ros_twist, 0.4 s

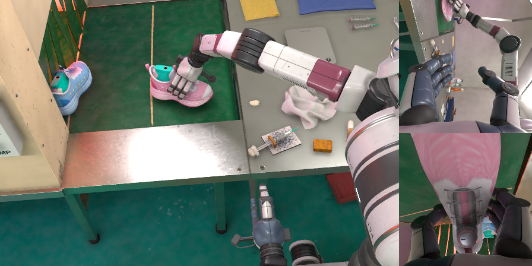R 568 -711 71, 45 -16 -88, 34 94 0, 63, tips 0 -37 144, 23 47 146, 0 43 146, -23 40 146. L 348 -146 197, 0 -100 0, 0 0 100, 50, tips 0 35 145, 23 -33 147, 0 -33 147, -23 -33 147. Camera 483 502 1322, 2 -62 -79, -100 5 -6

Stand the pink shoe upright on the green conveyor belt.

right_twist: {linear: {x: 0.001, y: 0.000, z: -0.016}, angular: {x: 0.00, y: 0.00, z: 0.00}}
right_gripper: {position: 0.048}
right_thumb: {thumb_x: 0.000, thumb_y: 0.000, thumb_z: 0.000}
right_index: {index_x: 0.000, index_y: 0.000, index_z: 0.000}
right_middle: {middle_x: 0.000, middle_y: 0.000, middle_z: 0.000}
right_ring: {ring_x: 0.000, ring_y: 0.000, ring_z: 0.000}
left_twist: {linear: {x: 0.000, y: 0.000, z: 0.000}, angular: {x: 0.00, y: 0.00, z: 0.00}}
left_gripper: {position: 0.050}
left_thumb: {thumb_x: 0.000, thumb_y: 0.000, thumb_z: 0.000}
left_index: {index_x: 0.000, index_y: 0.000, index_z: 0.000}
left_middle: {middle_x: 0.000, middle_y: 0.000, middle_z: 0.000}
left_ring: {ring_x: 0.000, ring_y: 0.000, ring_z: 0.000}
